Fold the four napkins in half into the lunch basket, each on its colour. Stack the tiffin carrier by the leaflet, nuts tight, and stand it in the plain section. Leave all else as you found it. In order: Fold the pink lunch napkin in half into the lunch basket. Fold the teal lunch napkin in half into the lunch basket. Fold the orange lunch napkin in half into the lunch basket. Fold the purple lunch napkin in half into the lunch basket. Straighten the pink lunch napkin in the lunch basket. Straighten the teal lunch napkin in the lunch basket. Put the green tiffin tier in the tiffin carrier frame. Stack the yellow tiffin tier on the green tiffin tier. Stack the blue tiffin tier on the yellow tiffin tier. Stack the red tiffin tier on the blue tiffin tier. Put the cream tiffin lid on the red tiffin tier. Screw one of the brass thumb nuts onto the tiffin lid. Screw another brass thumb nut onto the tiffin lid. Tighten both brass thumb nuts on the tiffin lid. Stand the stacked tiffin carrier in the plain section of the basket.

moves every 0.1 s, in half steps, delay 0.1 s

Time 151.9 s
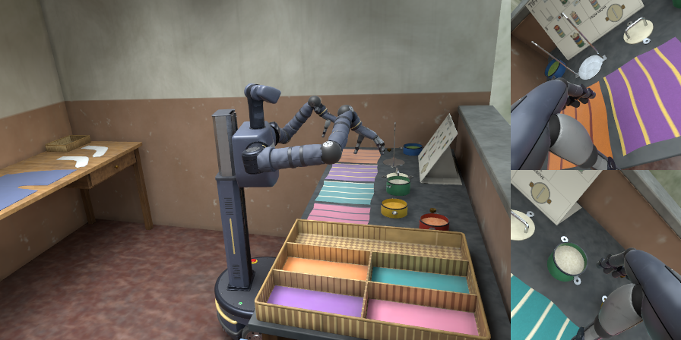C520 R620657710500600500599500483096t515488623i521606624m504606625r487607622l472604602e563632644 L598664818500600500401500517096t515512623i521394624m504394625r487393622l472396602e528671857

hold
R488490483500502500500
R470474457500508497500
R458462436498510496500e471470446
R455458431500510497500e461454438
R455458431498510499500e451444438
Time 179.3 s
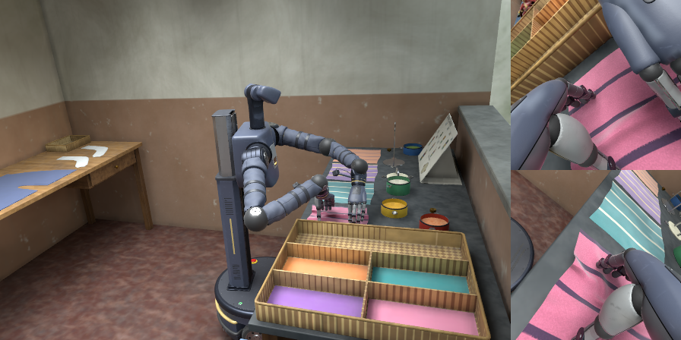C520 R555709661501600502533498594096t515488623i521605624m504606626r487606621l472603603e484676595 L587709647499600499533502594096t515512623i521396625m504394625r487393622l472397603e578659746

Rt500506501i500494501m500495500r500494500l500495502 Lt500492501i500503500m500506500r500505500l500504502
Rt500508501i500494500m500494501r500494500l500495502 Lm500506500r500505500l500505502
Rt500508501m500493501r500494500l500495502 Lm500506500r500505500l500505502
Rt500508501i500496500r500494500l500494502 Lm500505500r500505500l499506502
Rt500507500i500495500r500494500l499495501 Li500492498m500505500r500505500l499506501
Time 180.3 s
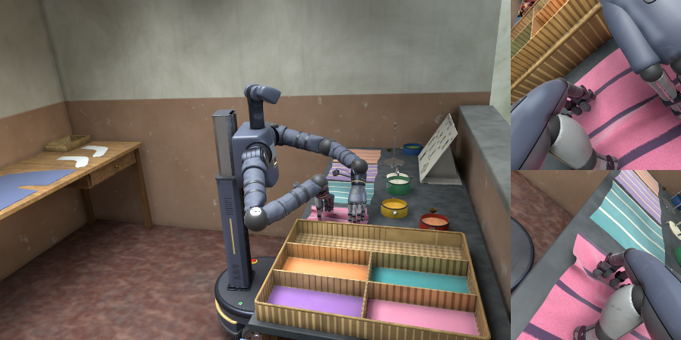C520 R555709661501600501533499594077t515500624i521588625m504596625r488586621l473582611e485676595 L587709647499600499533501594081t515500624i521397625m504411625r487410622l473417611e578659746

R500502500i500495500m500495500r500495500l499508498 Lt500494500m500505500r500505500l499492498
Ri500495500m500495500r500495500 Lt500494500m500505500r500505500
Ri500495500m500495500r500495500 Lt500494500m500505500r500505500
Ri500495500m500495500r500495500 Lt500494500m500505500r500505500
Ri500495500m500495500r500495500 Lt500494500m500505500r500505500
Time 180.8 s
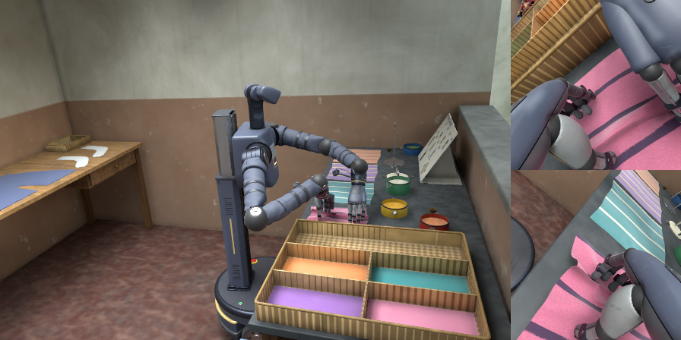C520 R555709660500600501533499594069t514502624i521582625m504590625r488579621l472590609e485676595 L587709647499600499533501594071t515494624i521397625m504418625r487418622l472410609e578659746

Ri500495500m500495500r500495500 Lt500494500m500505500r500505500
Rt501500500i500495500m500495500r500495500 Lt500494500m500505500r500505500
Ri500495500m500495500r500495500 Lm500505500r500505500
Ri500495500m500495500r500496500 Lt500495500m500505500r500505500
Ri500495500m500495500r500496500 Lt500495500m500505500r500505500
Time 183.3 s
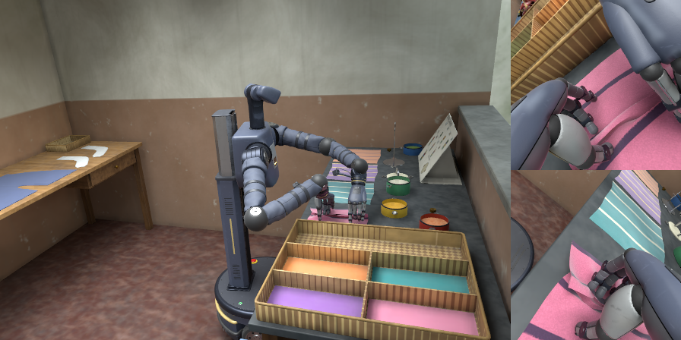C520 R555709661501600501533499594039t515506624i521562625m504558625r488554621l472590609e485676595 L588709648499600499533501594039t515481624i520402626m504451624r487431621l472409609e578659746

Rt500510500l500495500 Lt500493499i500503500m500503500r500502500
Rt500510500i500496500m500501500r500497500l500495500 Lt500495499l500501500
Rt500510500i500495500l500495500 Lt500496499i500503500m500503500r500502500l500502501
Rt500509500i500494500l500495500 Li500503500r500502500
Rt500509500i500493499l500495500 Lt500497500r500502500
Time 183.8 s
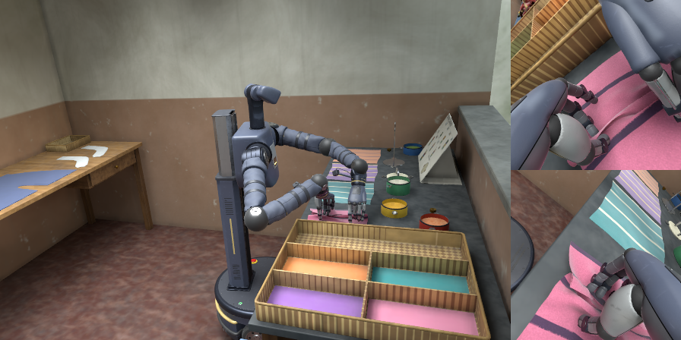C520 R555708661501600501533499594028t515516624i521559626m504559625r487548622l473581609e485676595 L587709647499600499533502594027t516472623i520405627m504455624r488432621l472411609e578659746

Rt500508500i500499499l500495500 Li500503500r500502500l500499500
Rt500507500l500495500 Lt500498500r500502500l500498499
Rt500508500l500495500 Lt500498500i500502500
Rt501508500l500495500 Li500502500r500502500
Rt501508500l500495500 Lt500498500
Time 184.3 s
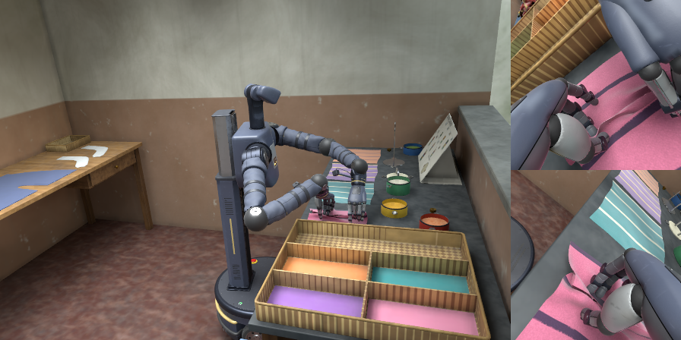C520 R555708660501600501533499594020t514523625i521558625m504559625r487547622l472573609e485676595 L587709647499600499533502594022t516469623i520408627m504456624r488435621l473413610e578659746

Rt501507499i500499500m500499500r500505500l500491500 Li500502500
Rt501512497i500496499m500497499l500484500 Lr500501500
Rt501516496i499494498m500496499l500485500 Lt500498500
Rr500501500 Li500502500r500501500
hold
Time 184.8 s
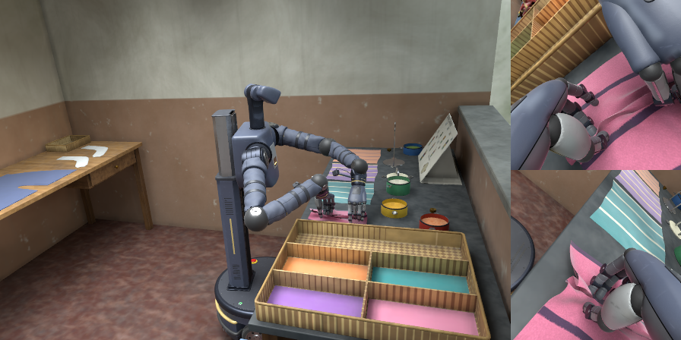C520 R555709661500600501533499594006t515534623i521554624m504556624r487552622l472556609e485676595 L587709647499600499533502594020t516468623i520409626m504456624r488436621l473414610e578659746

Ri500497499 Lt500498499r500501500
Rm500499500r500499500l501499500 Lr500501500
Ri500497500
Ri500496499
Rt501504499m500498499r500499500l500499500
Rt501505499i500496499
Rm500498500l500499500
Rr500499499
Ri500496499m500498500r500498499l500499500
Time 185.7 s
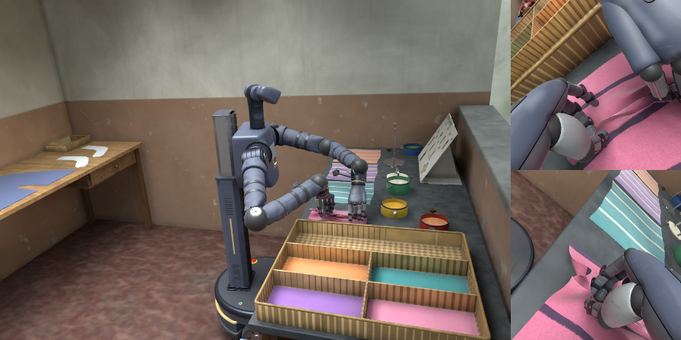C520 R555709661501600501533498594002t515537623i521553625m504554625r487550622l473552609e485676595 L587709647499600499533502594018t516466622i520411626m504456624r488437621l473413610e578659746

Rt500506499i500495499l500499500
hold
Rm500497499l500499500
Rt501507498i499495498r500498500l500498500
hold
Rt501510497i499493498m500496499 Lt500496499i500503500
Rt502518494i499489496m500494498 Lt500489497i500507500m501503499
Rt502520492i499488495m501493497 Lt501488496i500508500m501503498
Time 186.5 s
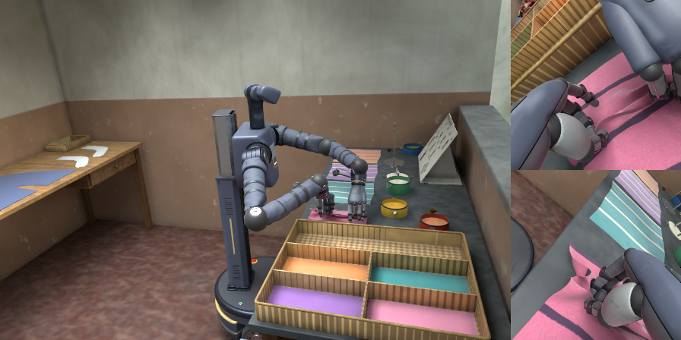C520 R555709661501600501533499594001t515537624i521552626m504554625r487548622l472549609e485676595 L587709647499600499533502594016t516465622i520412626m504456624r488437621l473413610e578659746

Ri499487494 Lt500489496i500507500r500501500
Rt502521491m501493497 Lt500490496i500506499m500505497r500502500
Rt502520492 Lr500503500
Lt499492497i500505499r500503500
Lt499492498i500503500m501504498r500503500l500498499
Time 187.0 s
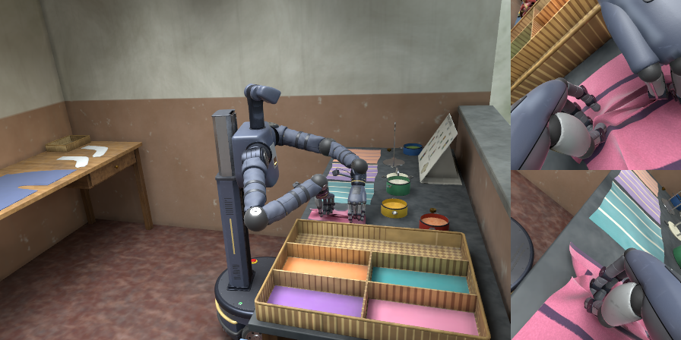C520 R555708661501600501533498594000t515538623i521552626m504554625r487548622l472549609e485676595 L587709647499600499533502594004t518457620i520421625m503456624r488440621l473413610e578659746

R500498500 L502494501i500503500r500503500
R500488500 L502486501t499492497
R500480500t502520492 L502478501i500503500r500503500
R498476499m500493497 L500476500t498496498
R497478500 L498476499
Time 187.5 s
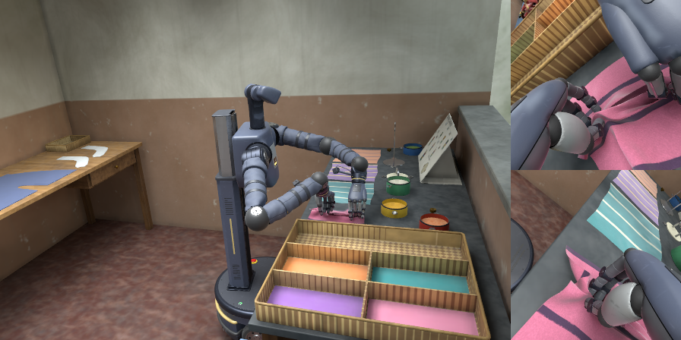C520 R555706660501600501533499594000t515538623i521552626m504553625r487548622l472549609e485675595 L588705648499600499533501594000t519450618i520425625m504457624r488444621l473415610e579658746

R500478500i499486495 L498478499r500502500
R502476501 L500478500t498497499i500501499
R500476500t502521492 L502478501
R499476502i497486494m501493497 L500478500e502480501
R499478502i497486494 L500478500e502476504
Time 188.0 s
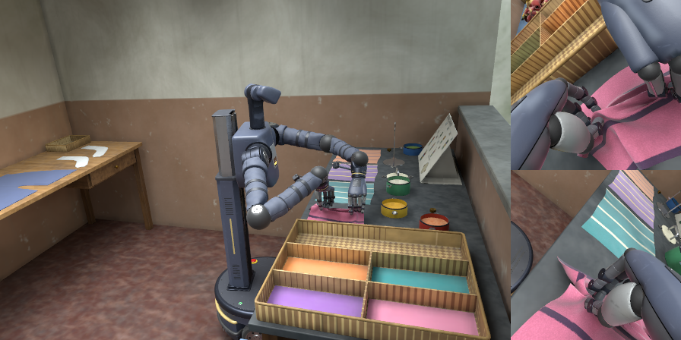C520 R555699660501600501533499594000t515538624i522551626m504552625r487548622l472549609e487674594 L587699647499600499533502594000t519449618i520427625m504457624r488446622l473415610e579655746

R500484500 L502482501e502482504
R500494500i500485494m500492497
hold
hold
Rt504523491
hold
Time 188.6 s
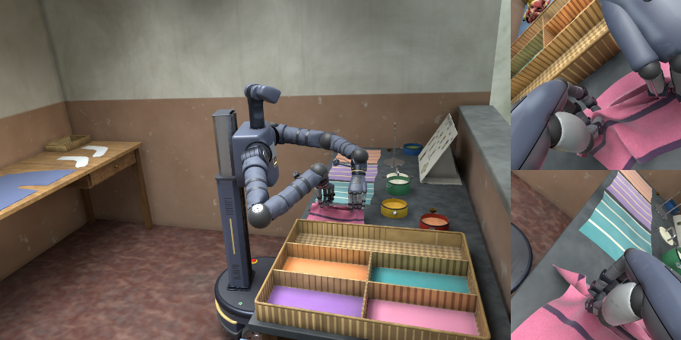C520 R555697660501600501533499594000t514537624i519552626m504551626r487548621l472549609e488672594 L588697647499600499533502594000t519449618i520427624m504457624r488446622l473415610e580651747

R500494500 L500494500
R500476500i501484494m501492496 L498476499
R500460500 L498460499
R500454503 L498452499e502462501
R500454503t503522491 L500452500e503454500
R500454500i493489495 L502452501
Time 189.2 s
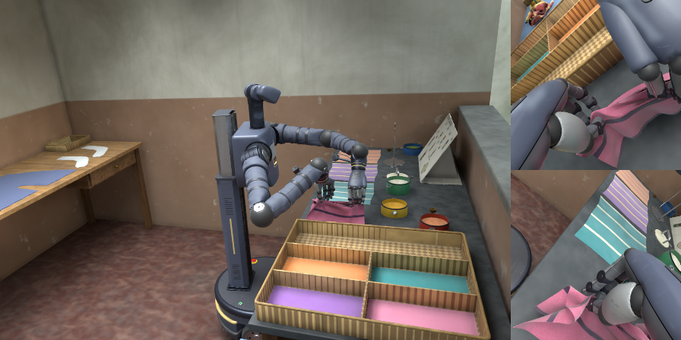C520 R555689661501600501533499594000t514540624i526548625m504550625r487547621l472549609e491671594 L587690647499600499533502594000t519449618i520427624m504457624r488446622l473414610e580646746

R500454500 L500454500
R499456502m501492497 L500454500500500500500
R500456500i498486494 L500452500
R499454502m501491496 L500452500e494460501
R500460503 L500458500e494456498
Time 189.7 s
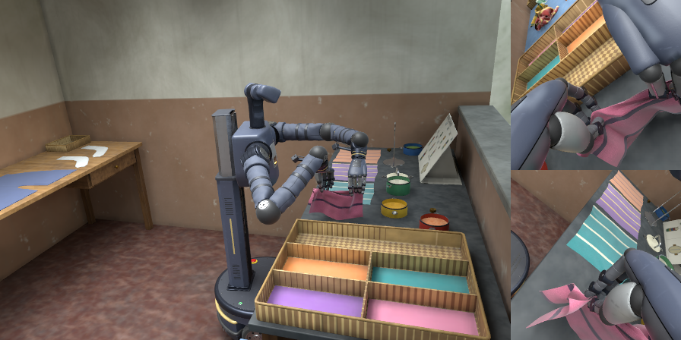C520 R556677660501600501533499594000t512540623i522550626m504552626r487547621l472549609e497668593 L587677647499600499533502594000t519449618i520427624m504457624r488446621l473414610e580638746

R500478503 L502476501
hold
R500500500
hold
L500498500
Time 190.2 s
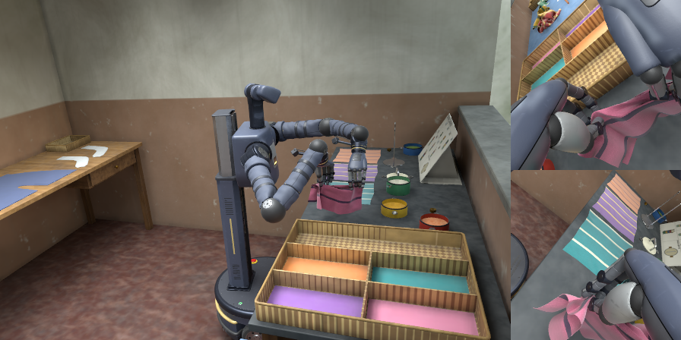C520 R556672661501600501533499594000t513541623i526548625m504551627r487547621l472549609e501668594 L588671647499600499533502594000t519449618i520427624m504457624r488446621l473414610e579633746

hold
hold
R500468500 L502466501
R500438500 L500438503
R500450500 L500452503
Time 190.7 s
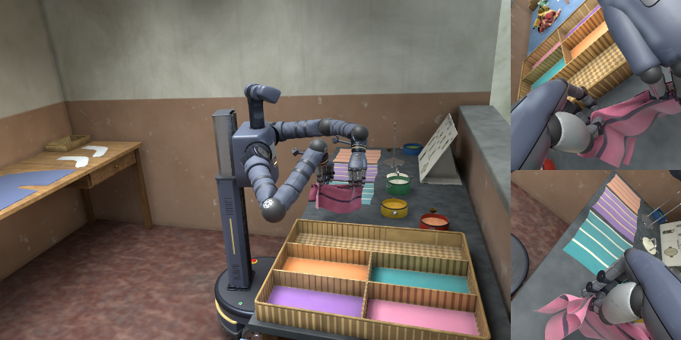C520 R556669661500600501533499594000t513541623i526548625m504551627r487547621l472549609e503667594 L588669647499600499533502594000t519449618i520427624m504457624r488446621l473414610e579631745

L499484502
hold
hold
hold
B500500498
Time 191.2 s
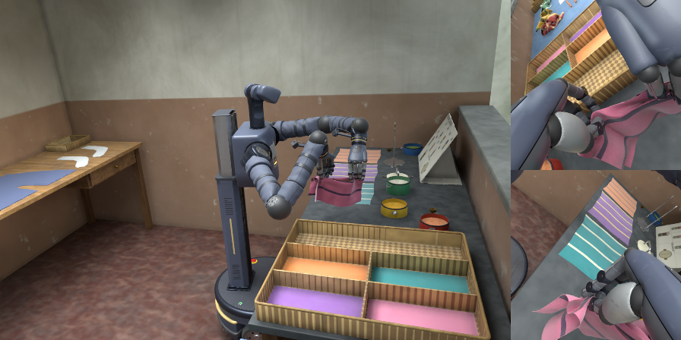C520 R556663660501600501533499594000t513541623i526548625m504551627r487547621l472549609e507665594 L588663647499600499533501594000t519449618i520427624m504457624r488446621l473413610e578629745

B500500494
B500500487
B500500480
B500500473
L498498499 B500500466
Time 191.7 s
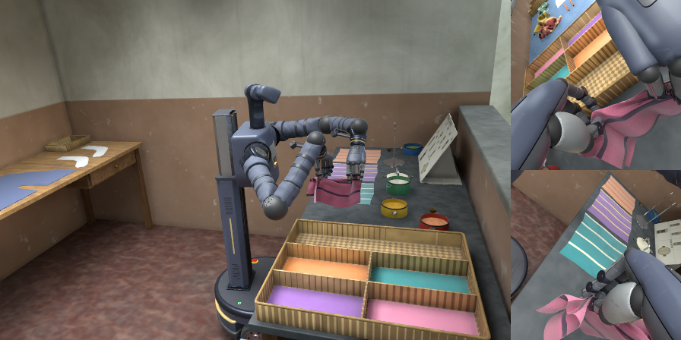C520 R553663658501600501536499593000t513541623i526548625m504551627r487547621l472549609e502665593 L585663644499600499536502593000t519449618i520427624m504457624r488446621l473413610e578629741

R497500500 B500500460
B500500454
L498500499 B500500449
R498498499 B500500443
B500500438
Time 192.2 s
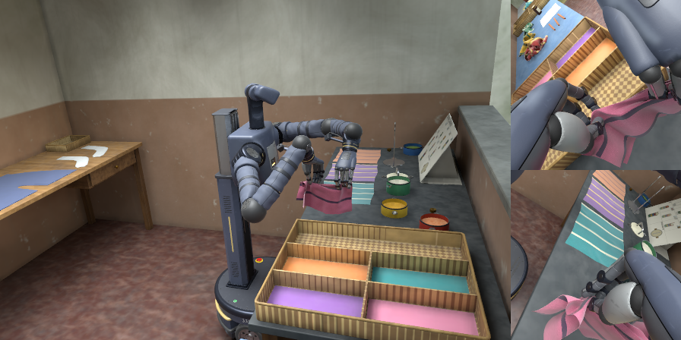C520 R541663647501600501550499586000t513541623i526548625m504551627r487547621l472549609e480665591 L570663628499600499550502586000t519449618i520427624m504457624r488446621l473413610e579629726

B500500434
B500500430
B500500426
R499500502 B500500422
L497498500 B500500420
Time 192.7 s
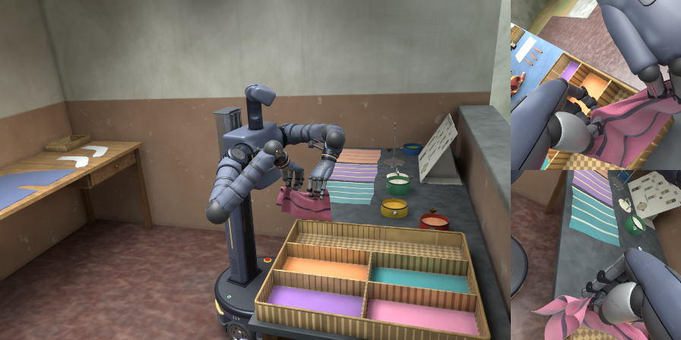C520 R518663634501600501570499571000t513541623i526548625m504551627r487547621l472549609e445665595 L542663609499600499570502571000t519448618i520427624m504457624r488446621l473413610e574629701

B500500418
B500500416
L500500500 B500500415
B500500414
B500500414
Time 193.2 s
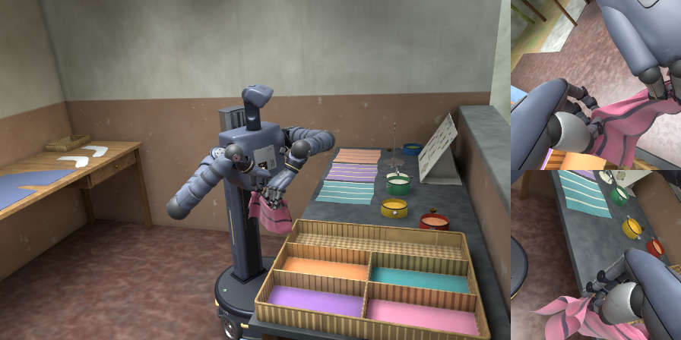C520 R487663627501600501589499546000t513541623i526548625m504551627r487547621l472549609e406665612 L501663595499600500589501546000t519448618i520427624m504457623r488446621l473413610e561629673

B500500415
B500500416
B500500418
B500500420
B500500423
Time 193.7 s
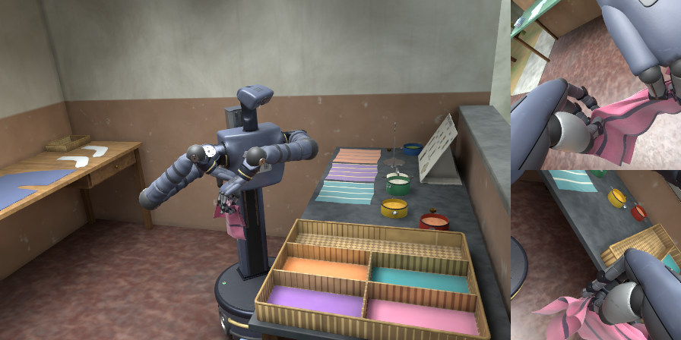C520 R454663629501600500599499516000t513541623i526548625m504551627r487547621l472549609e373665641 L458663595499600500599501516000t519448618i520427624m504457623r488446621l473413610e539629650

B500500427
B500500431
B500500435
B500500439
B500500445
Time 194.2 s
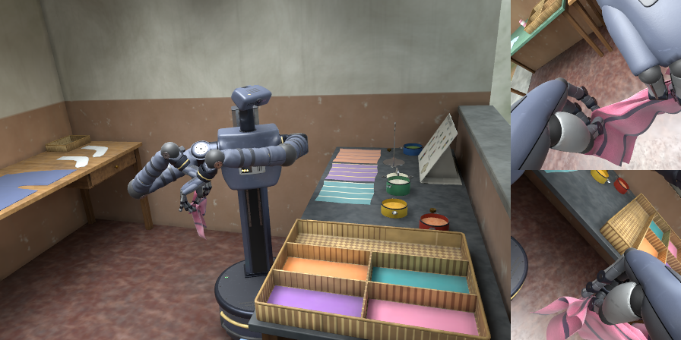C520 R428663639501600500599499489000t513541623i526548625m504551627r487547621l472549609e353665672 L423663605499600500599501489000t519448617i520427624m504457623r488446621l473413610e515629637

L503498500 B500500450
B500500456
R503500500 B500500462
L501500498 B500500469
B500500475
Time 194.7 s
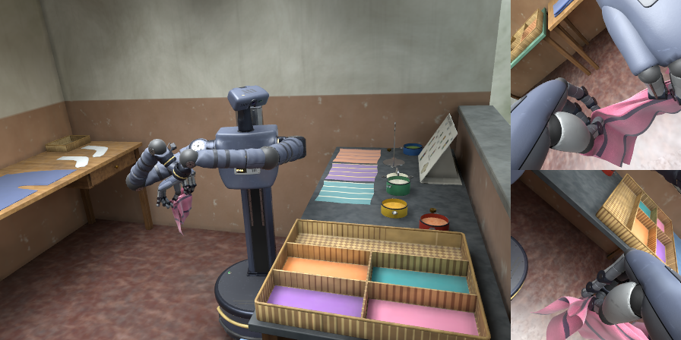C520 R413663650501600499596499472000t513541623i526548625m504551627r487547621l472549609e344665696 L401663617499600501596501472000t519448617i520427624m504458623r488446621l473413610e498629632

L503500500 B500500482
R503500500 L503500500 B500500489
hold
hold
hold
